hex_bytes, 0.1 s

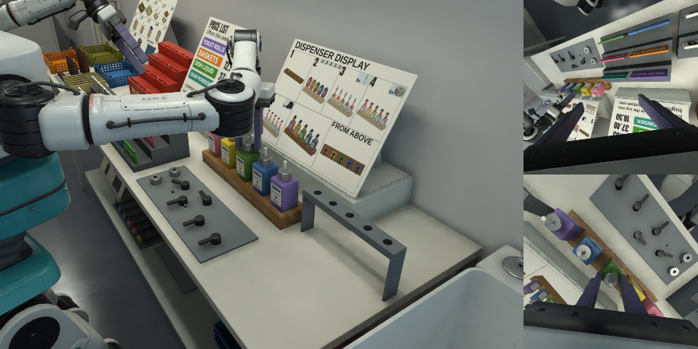R -37 494 984, 0 100 0, -95 0 32, 41. L -356 355 1237, 59 77 -22, -32 48 81, 128. Base. Camera 1445, 0 51 86, 100 0 0

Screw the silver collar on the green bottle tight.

800800800800800800FDD800800800800800800000800800800
